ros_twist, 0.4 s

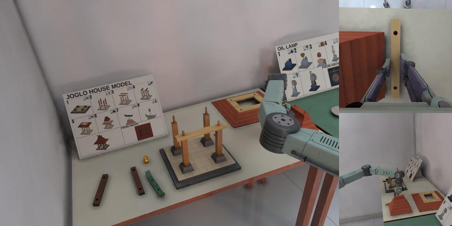R 756 -90 29, -20 2 -98, 12 99 0, 21. Base. Camera 116 672 768, 78 -32 -53, -44 -89 -10

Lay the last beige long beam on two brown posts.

twist: {linear: {x: 0.003, y: -0.004, z: 0.204}, angular: {x: 0.00, y: 0.00, z: 0.00}}
gripper: {position: 0.000}
cmd_vel: {linear: {x: 0.000, y: 0.000}, angular: {z: 0.000}}
